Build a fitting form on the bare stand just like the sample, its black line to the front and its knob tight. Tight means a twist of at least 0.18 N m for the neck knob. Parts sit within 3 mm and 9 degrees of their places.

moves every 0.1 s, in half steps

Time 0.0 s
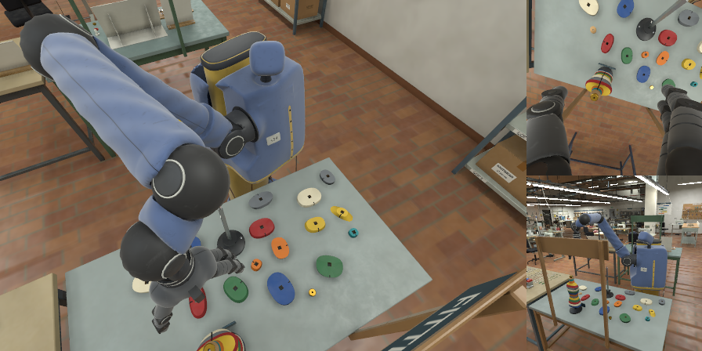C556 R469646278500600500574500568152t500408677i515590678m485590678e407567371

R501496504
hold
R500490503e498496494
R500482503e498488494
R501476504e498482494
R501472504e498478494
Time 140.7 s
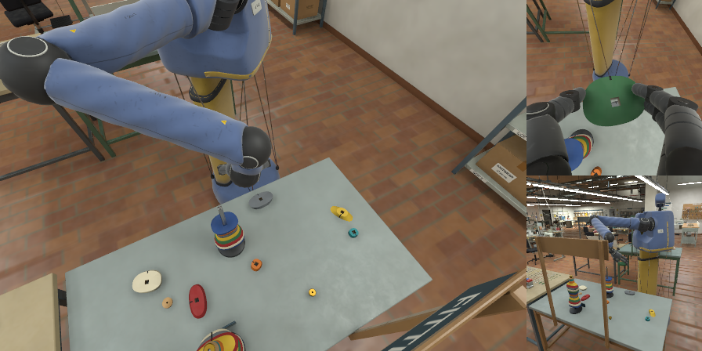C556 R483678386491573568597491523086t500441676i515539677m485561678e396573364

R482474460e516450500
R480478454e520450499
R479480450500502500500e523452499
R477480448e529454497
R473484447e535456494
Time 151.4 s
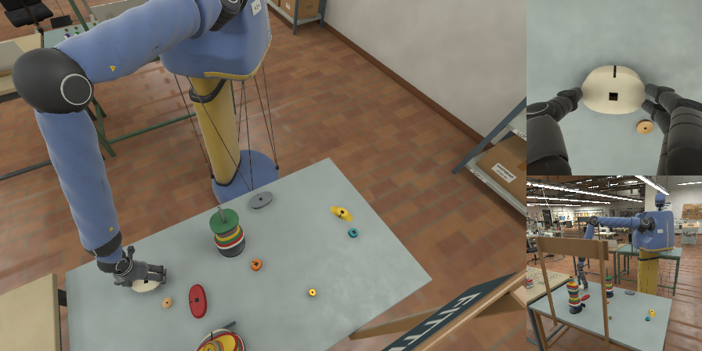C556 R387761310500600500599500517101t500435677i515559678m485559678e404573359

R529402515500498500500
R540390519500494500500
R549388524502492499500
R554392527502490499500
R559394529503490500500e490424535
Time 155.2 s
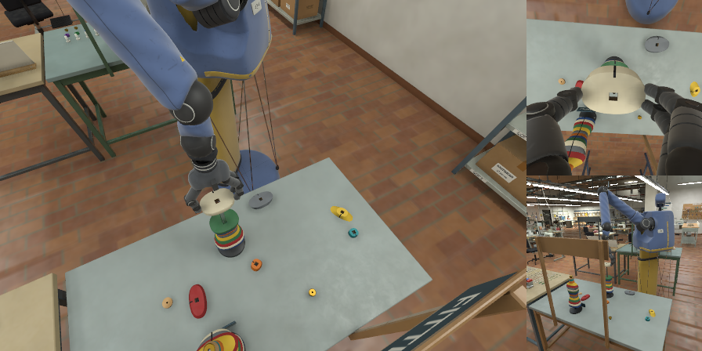C556 R465678350500600499588500547101t500435677i515559678m485559678e407505390

R501526502
R498520504
R498514504
R500510503497500500500
R500508503
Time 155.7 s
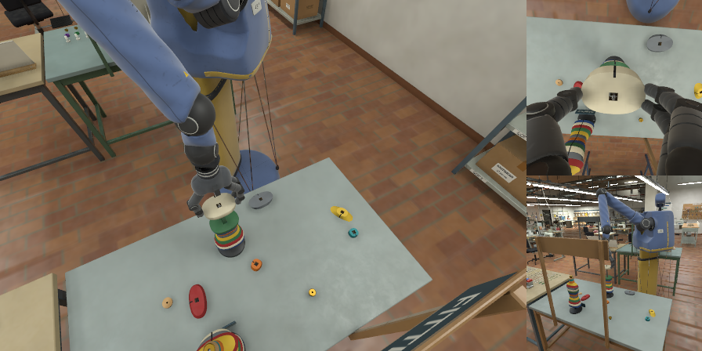C556 R465684350500600499588500547101t500435677i515559678m485559678e408509386

R500514503
R500522503
R500538503
R500554503
R500570503
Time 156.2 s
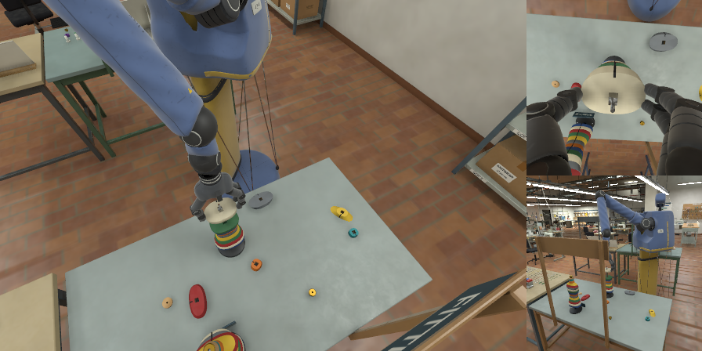C556 R465694350500600499589500547101t500435677i515559678m485559678e409516380

R500576503
R498562504
R500540503
R498520504
R498508504t500522499i500483499m500482499
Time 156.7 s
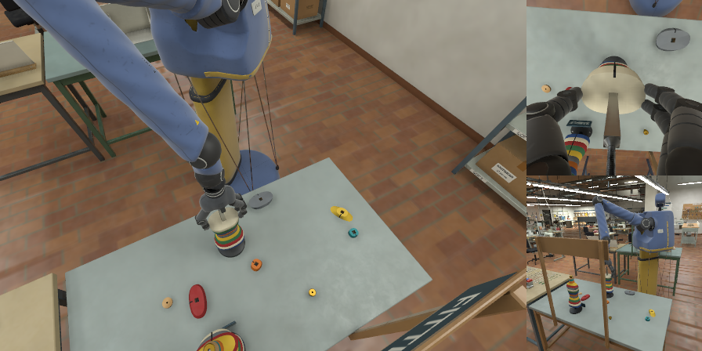C556 R465709350500600499588500547101t500435677i515559678m485559678e411528371

R498500504500500500500t500508500i500494500m500494500
Rt500499500i500501500m500501500
Rt500498500i500502500m500502500
Rt500497500i500503500m500503500
Rt500497500i500504500m500504500
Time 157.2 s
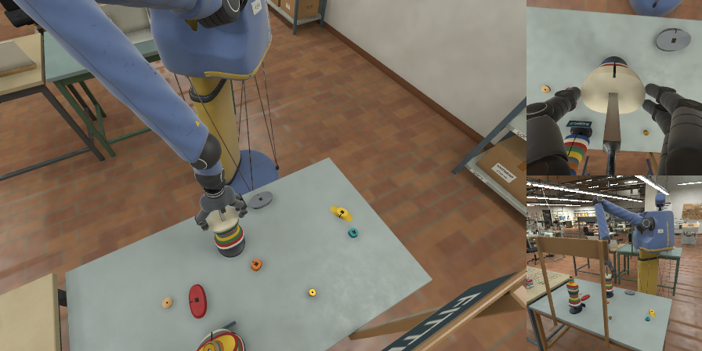C556 R465709350500600499588500547108t500431677i515562678m485562678e412529371

Rt500492500i500511500m500511500
Rt500494500
Rt500497500
Rt500501500m500502500
hold
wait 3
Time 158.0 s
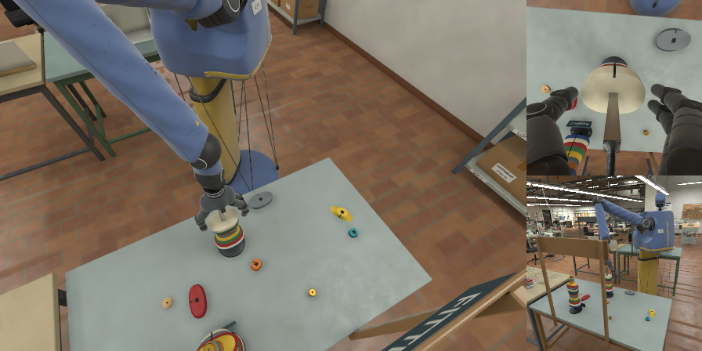C556 R465709350500600499588500547123t500427677i515572678m485572678e412528371

R502480509
R507464520t500496500i500504500m500504500
R519452550t500495500i500505500m500505500
R533454579
R543476600500498500500
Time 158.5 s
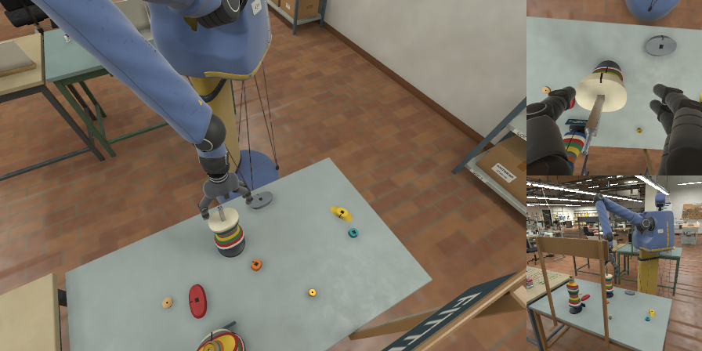C556 R470701360500600498589501547131t500422677i515576678m485576678e411522375

R547508605i500501500
R549542595503498500500
R548566582503498500500
R547582571
R546590566500498500500
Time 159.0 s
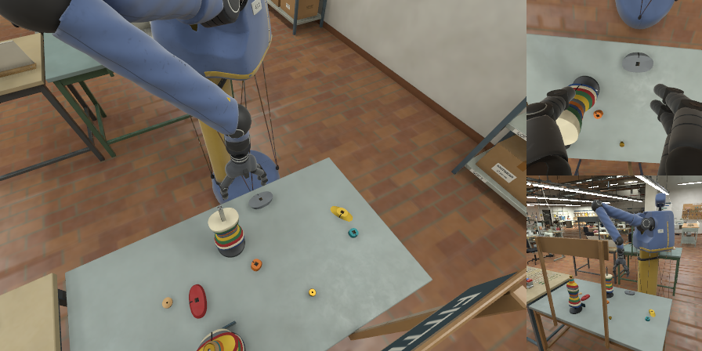C556 R483714385500600499588500548133t500422677i515577678m485577678e418542362

R543594560500496500500
R541594555
R537598550
R535602544500498500500
R527598535
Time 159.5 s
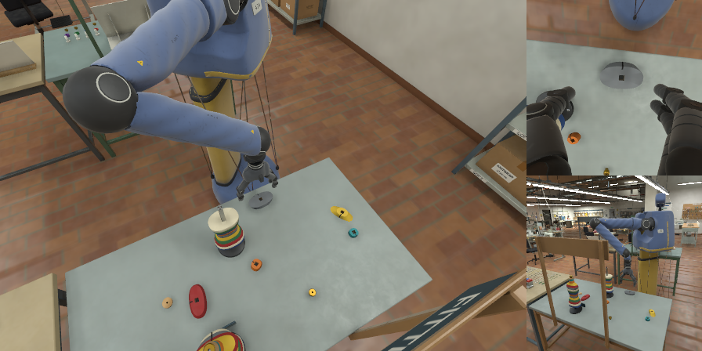C556 R494742399500600500587500550133t500422677i515577678m485577678e428583350

R516588525
R506564516
R499538508
R498516504
hold
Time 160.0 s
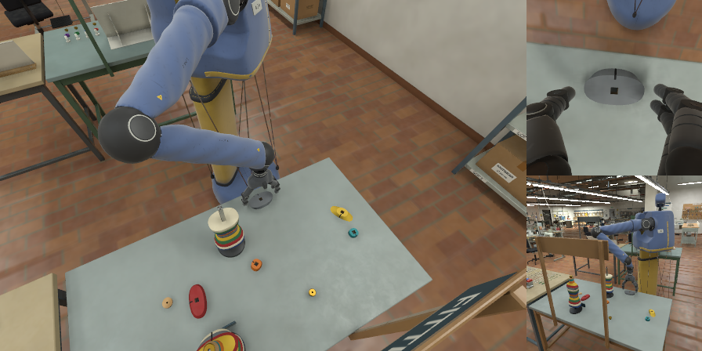C556 R496758402499600500586501550133t500422677i515577678m485577678e431601349

hold
hold
hold
R500510500
R500522500
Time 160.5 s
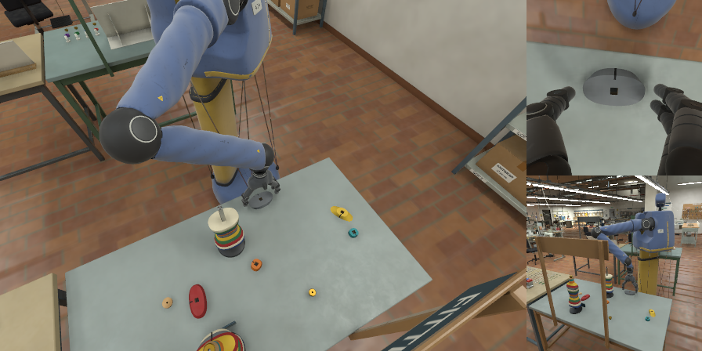C556 R496760402500600500586500550133t500422677i515577678m485577678e431602349

R501526502
R500526500
R498520501
R498510504t500505500i500496500m500496500
Rt500512500i500489500m500489500
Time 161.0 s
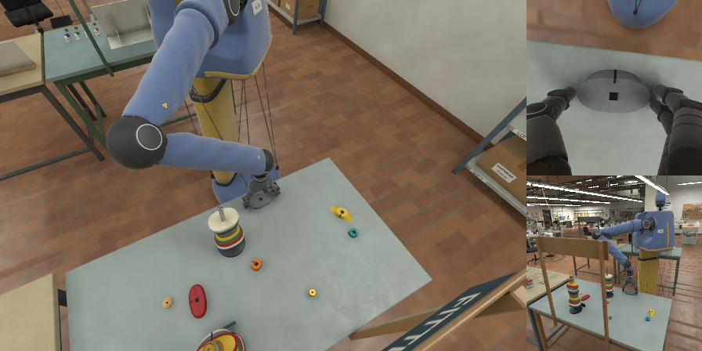C556 R497766402500600500586500550127t500425677i515574678m485574678e432607350

R498498501t500511500i500489500m500489500
Rt500508500i500489500m500489500
Rt500498500i500498500m500498500
R500498503t500509502i500491501m500491501
Rt500521502i500484501m500484501
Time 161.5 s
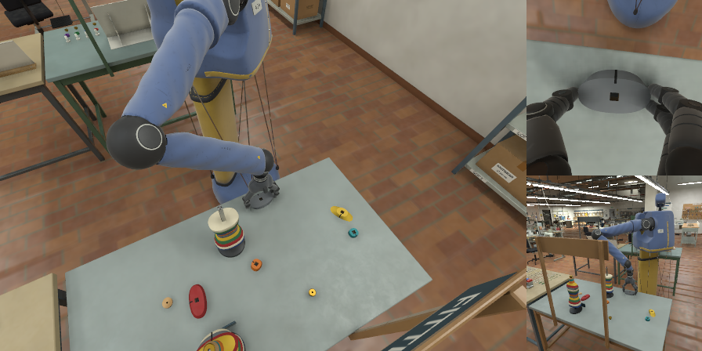C556 R497766402499600500586501550113t500430677i515566678m485565678e432607350

Rt500526501i500481501m500482501
Rt500527500i500477500m500478500
R500496503t500529499m500477500
R500492503
R498480501
R496462501
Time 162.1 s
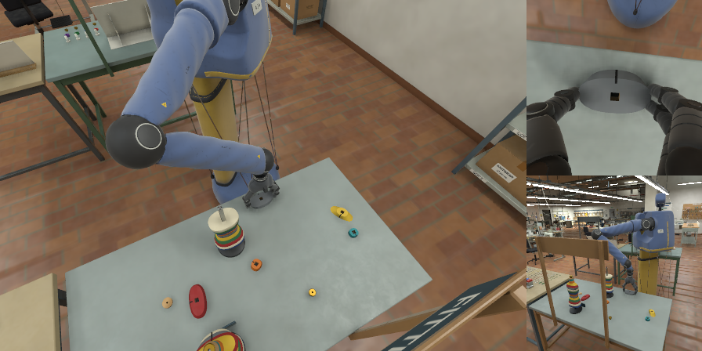C556 R497764402500600500586500550111t500432677i515565678m485565678e432606349

R493432495
R492404491
R486386483
R479382478
R477382475500502500500e471360522
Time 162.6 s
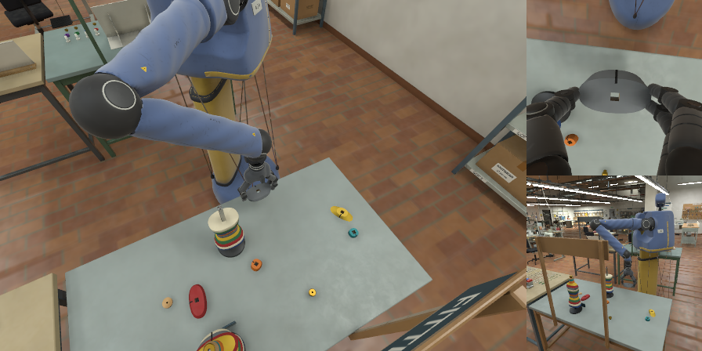C556 R493738397500600499586500550111t500432677i515565678m485565678e427579350

R478384474e466364531
R481386469
R480386464503502500500
R481384461
R478386461500502500500
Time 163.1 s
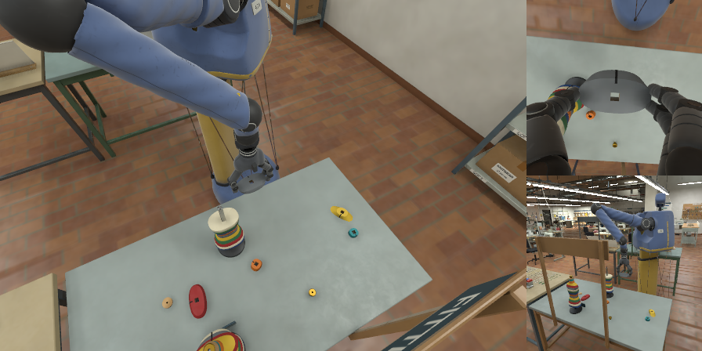C556 R488707388500600500587500549111t500432677i515565678m485565678e418541363

R473390455
R469392448
R466398438501502502500
R462410427
R454430418500502500500
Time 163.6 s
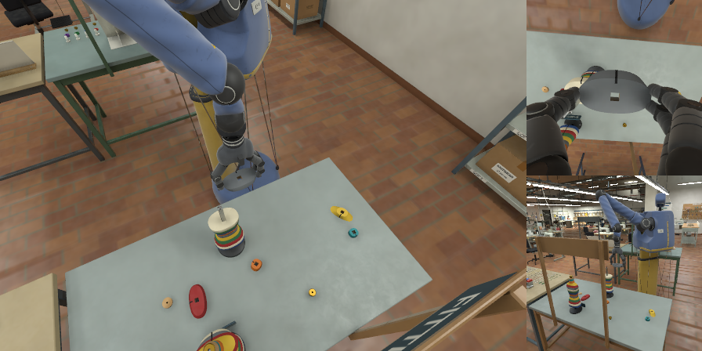C556 R479679371500600500588500548111t500432677i515565678m485565678e406511385

R446450415
R448478420
R458502431500500500500
R470510452
R481510474
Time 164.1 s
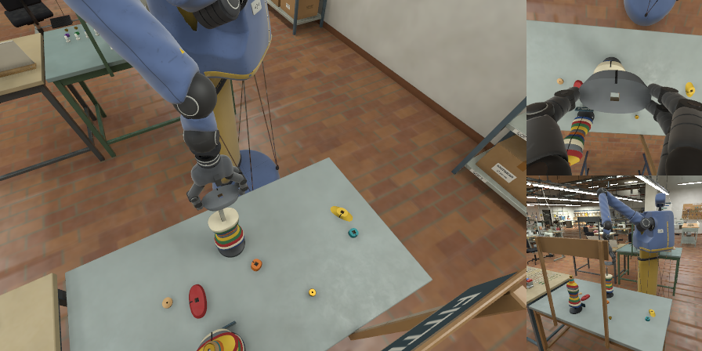C556 R467674351501600501588499547111t500432677i515565678m485565678e401507391

R492504494
hold
R501496504
hold
hold
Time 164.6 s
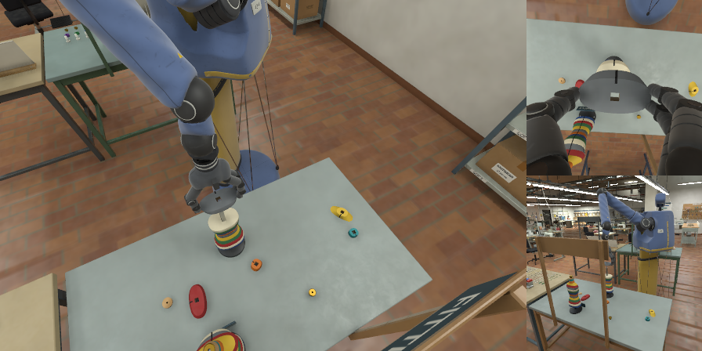C556 R466675350500600500588500547111t500432677i515565678m485565678e401508391

R498506501
R496520501500500503500
R496528501
R497528500
R498522501
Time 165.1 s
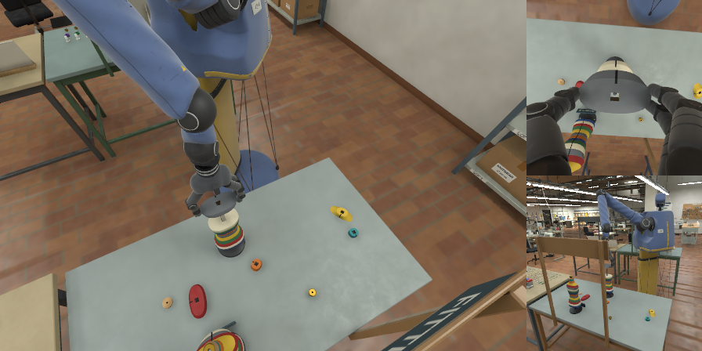C556 R465681349499600500588501547111t500432677i515565678m485565678e403511387

R500514506
R501508504
R500504503
R500504503
R500504503
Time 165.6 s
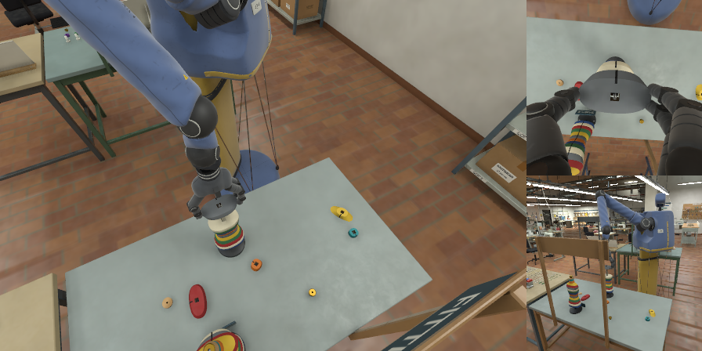C556 R465684349499600500588501547111t500432677i515565678m485565678e403514385

R500504503
R500506503
R500512503
R500518503
R500526503
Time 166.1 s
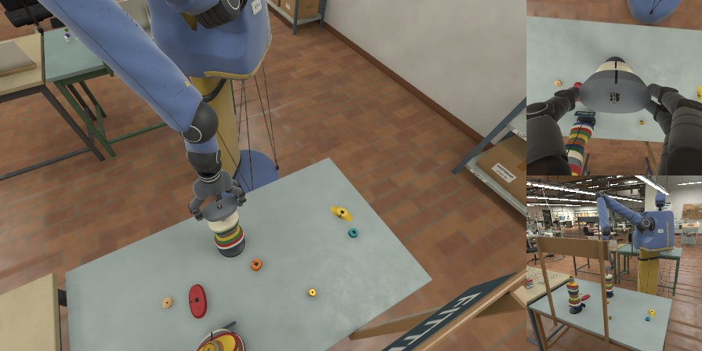C556 R465688349499600500588501547111t500432677i515565678m485565678e404516382

R500536503
R500548503
R498556501
R500552503
R500536503
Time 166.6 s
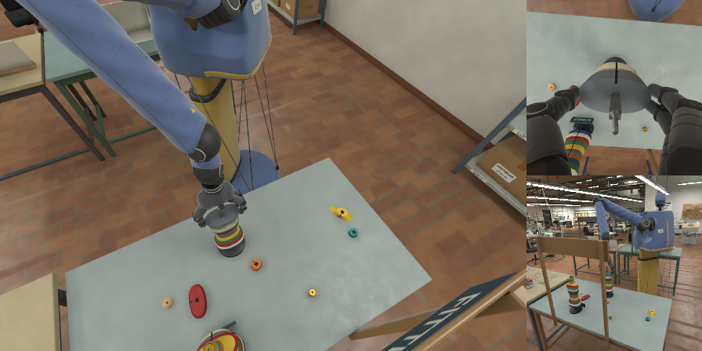C556 R465702349499600500588501547111t500432677i515565678m485565678e407526375

R500520503
R500510503
Rt500514501i500488501m500488501
R500500503t500501500i500500501m500500501
Rt500499500i500502500m500501500
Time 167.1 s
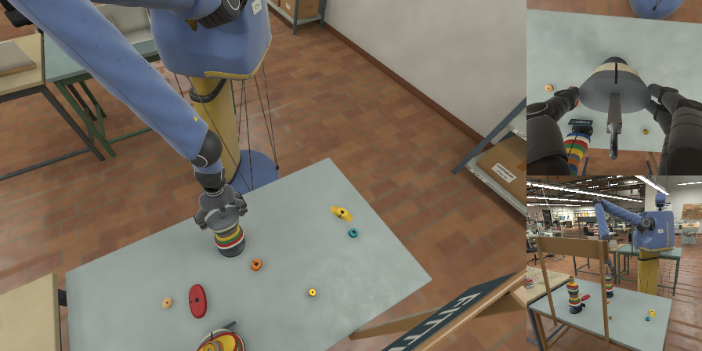C556 R465706349499600500588501547113t500431677i515566678m485566678e407529373

Rt500498500i500502500m500502500
Rt500497500i500503500m500503500
R500496503t500493500i500508500m500508500
Rt500491500i500510500m500510500
hold
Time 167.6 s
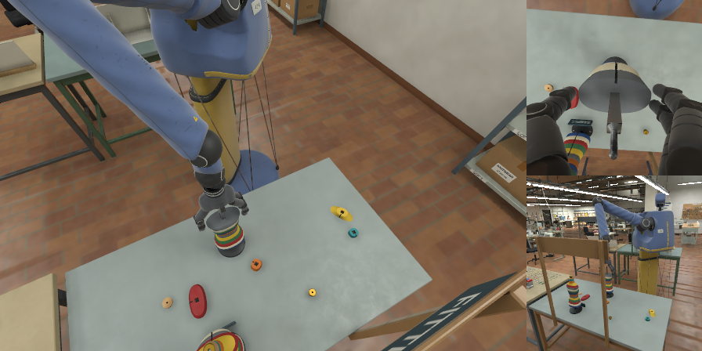C556 R465706349499600500588501547132t500421677i515576679m485576679e407529373

hold
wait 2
Rt500501500
hold
hold
R499480498
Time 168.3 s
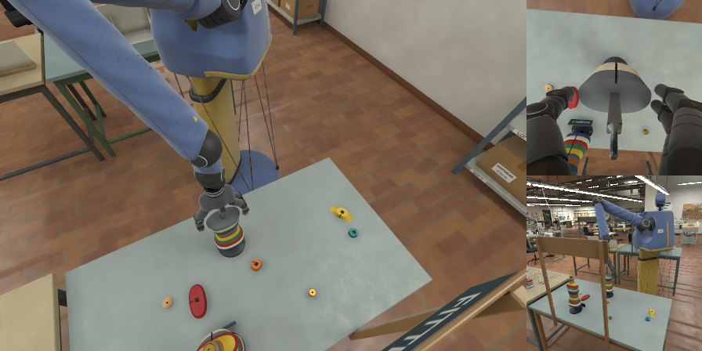C556 R465706349499600500588501547135t500420677i515578679m485578679e407529373

R499462490
R499448464500502500500
R496444433
R492466404502504499500
R485496389502506499500t500504500i500497500m500497500
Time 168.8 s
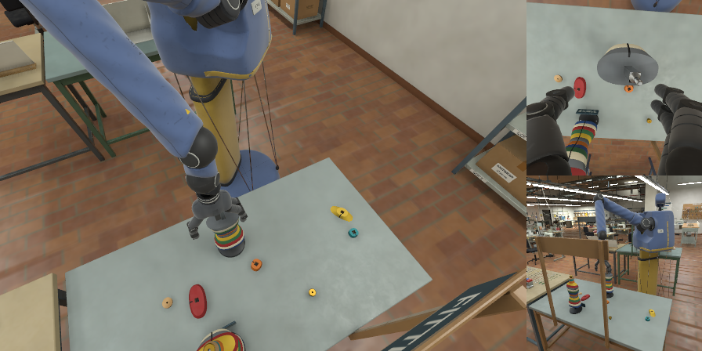C556 R464695335499600500589500545135t500420677i515578679m485578679e407524376

R478528390499508498500t500512500i500489500m500489500
R470550400497508500500
R460564413497508500500t500508499i500490499m500490499
R452572425497510500500t500504500i500490500m500490500
R448582439497508500500t500504500i500489500m500489500
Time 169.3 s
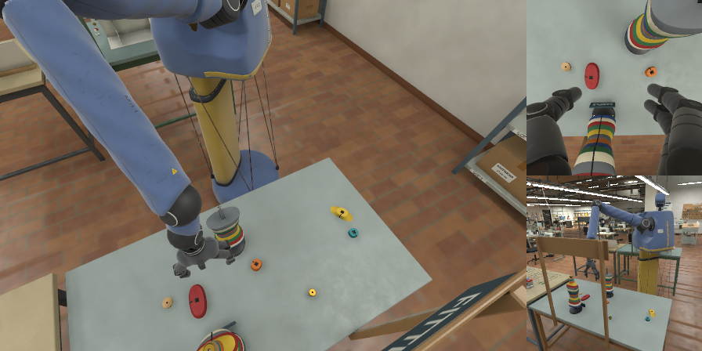C556 R456709307500600501592499538108t500433677i515564678m485564678e411539366

R448590447497508500500t500506500i500488500m500488500
R452598459496508501500t500508500i500489500m500489500
R453604469496508501500t500508500i500495500m500495500
R455608478497506500500t500508500i500495500m500495500
R459606482497504500500t500508500m500497500
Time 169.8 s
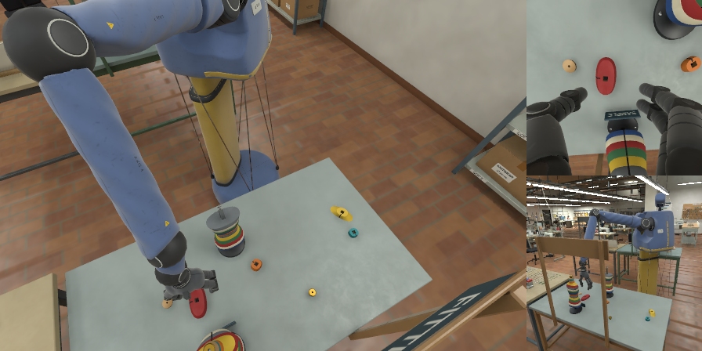C556 R442738295500600501595499532084t500444677i515551678m485551678e416561357

R469596492t500499500m500497500
R480580498t500508499i500491499m500491499
R490558503t500502500i500498500m500498500
R497534505t500510499i500495499m500495499
R500512503t500500501i500504500m500504500
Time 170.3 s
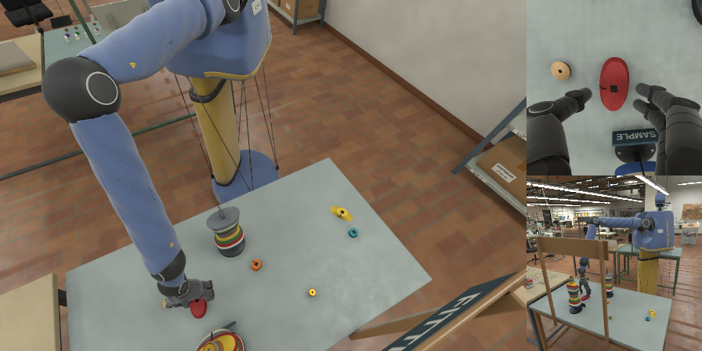C556 R438758293500600501595500531070t500451676i515544678m485544678e420576353

R500502506t500499500
hold
hold
hold
R500510503
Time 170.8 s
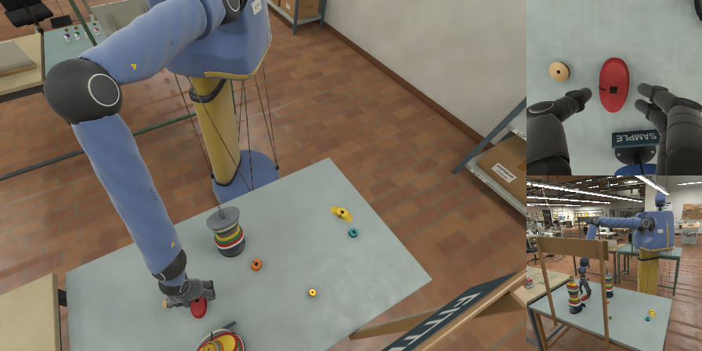C556 R438758293500600500595500531075t500450676i515548678m485548678e420577353

R501522502
R501524502
R498522501
R500516503
R501508504t500504500i500496500m500496500
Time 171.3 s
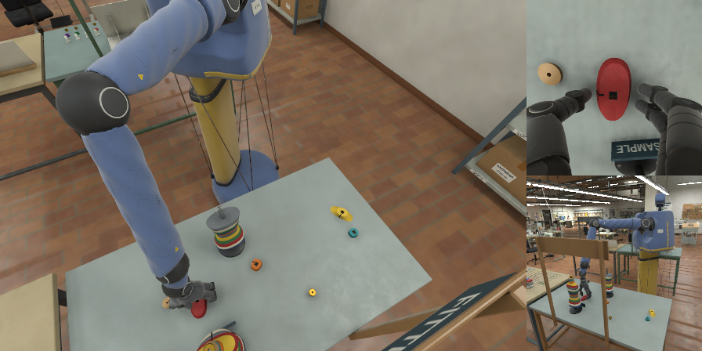C556 R438765293500600500595500531075t500450676i515548678m485548678e422582352

Rt500512500i500488500m500488500
Rt500512500i500488500m500488500
Rt500511500i500489500m500489500
Rt500503500i500498500m500498500
Rt500505498i500497499m500496499
R498498501t500509498i500494499m500494499
Rt500509498i500493499m500493499
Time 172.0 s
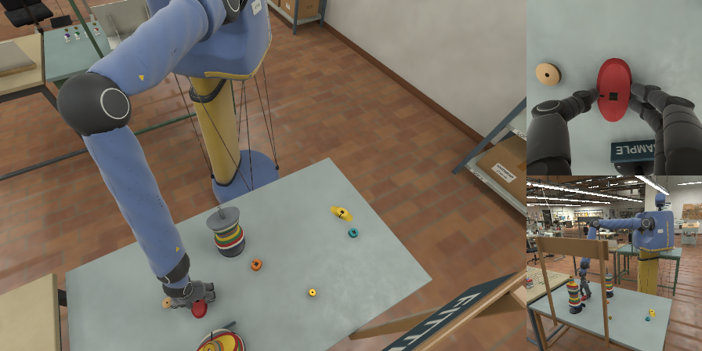C556 R438766294500600500595500531050t500463676i515536678m485536678e422583352

R498496504t500509499i500492499m500492499
R496498511t500509498
R488498520500498500500t500510498
R480496538500492500500
R474496553500486500500
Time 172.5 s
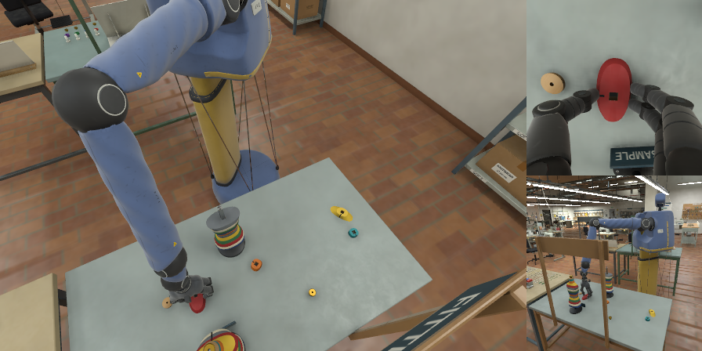C556 R435765299500600500594500535049t500464676i515535678m485535678e421580352

R472498569500472500500
R471498580500458500500
R473496586500452500500
R476496589500448500500
R480494588502446499500
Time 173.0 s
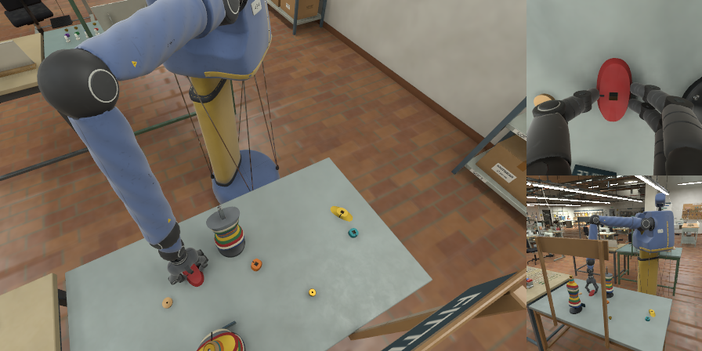C556 R428765322500600499571501571049t500464676i515535678m485535678e420572353

R484494587502446499500
R491496586500446500500
R497498586500446500500e500500500
R500498587502446499500e496502501
R504496588502446499500e502504499
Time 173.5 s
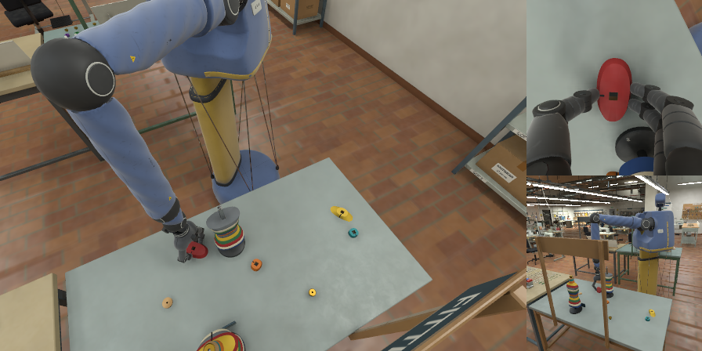C556 R427765345500600500525500597049t500464676i515535678m485535678e420568354

R505496590500446500500
R510496589500446500500
R517498588503446500500
R520498585503448500500
R523500583500452500500
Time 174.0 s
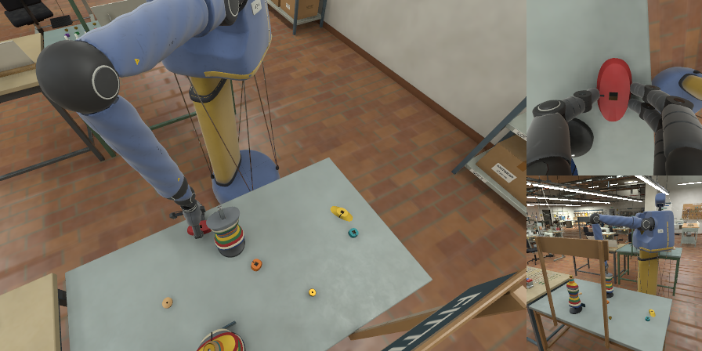C556 R431765370500600500473500596049t500464676i515535678m485535678e422569353

R525498579500458500500
R525498570502470499500
R522498557502484499500
R515498540500492500500
R509498523t500507499i500494499m500494499
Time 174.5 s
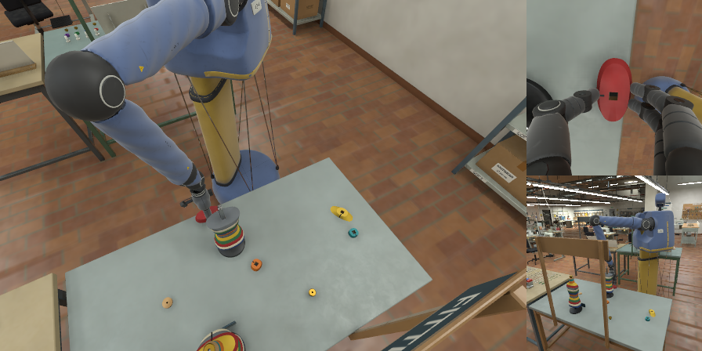C556 R436765385500600500454500589049t500464676i515535678m485535678e423573352

R505498512t500502500i500498500m500498500
Rt500499500i500501500m500501500
Rt500498500i500502500m500502500
Rt500497500i500504500m500504500
Rt500496500i500505500m500505500
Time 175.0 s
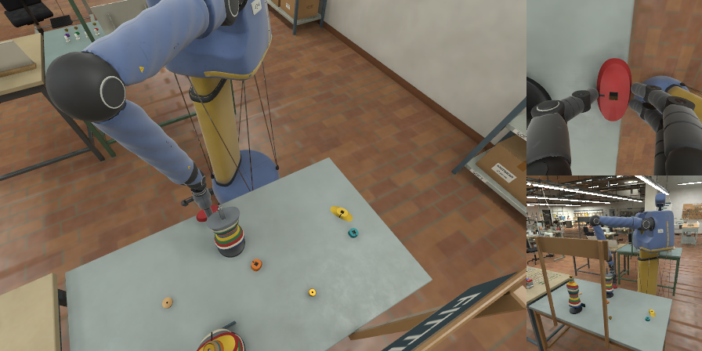C556 R437765385500600500454500589055t500461677i515538678m485538678e423574352

Rt500493500i500507500m500507500
Rt500494500
hold
hold
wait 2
R500504506486500493500
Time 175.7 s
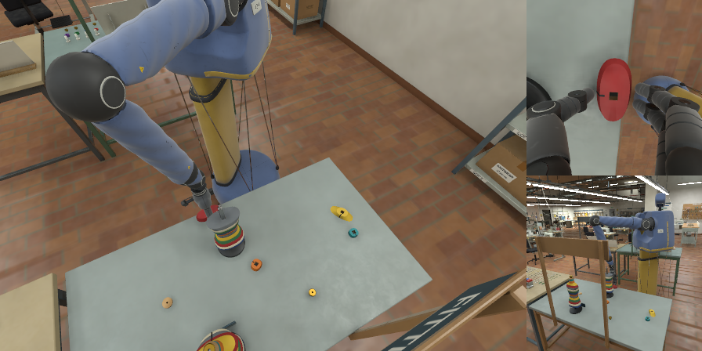C556 R437765385500600500454500589067t500455677i515544678m485544678e423574352

R498510510476500487500
R496510511476500487500
R496506508478500490500
hold
R498498501495500497500
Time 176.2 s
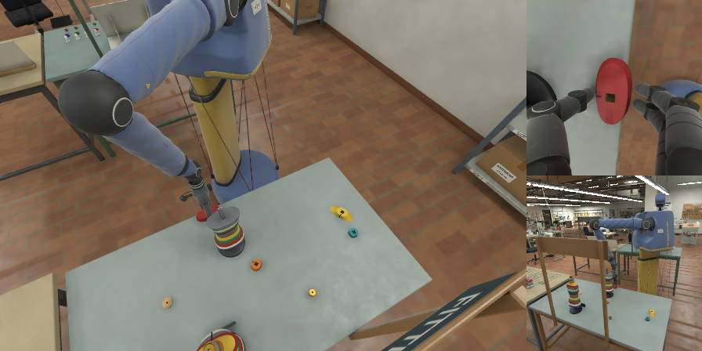C556 R436767386509598483455519587067t500455677i515544678m485544678e423582351

hold
hold
hold
R500498503
R500500503t500504500i500496500m500496500
Rt500505500i500495500m500495500
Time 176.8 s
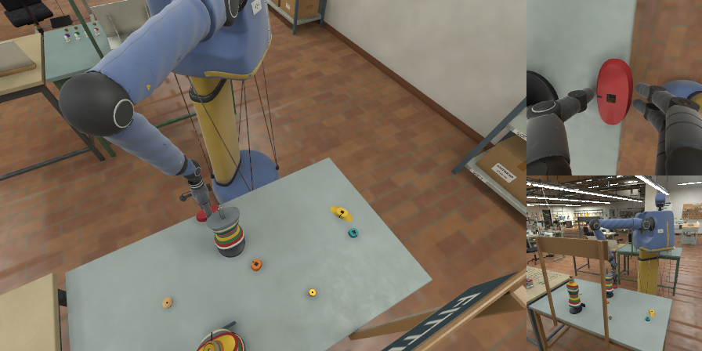C556 R436768386510598482455521587066t500455677i515544678m485544678e423583351

Rt500505500i500495500m500495500
Rt500505500i500495500m500495500
Rt500501500i500495500m500495500
Rt500504499i500497499m500497499
Rt500512497i500492498m500492498
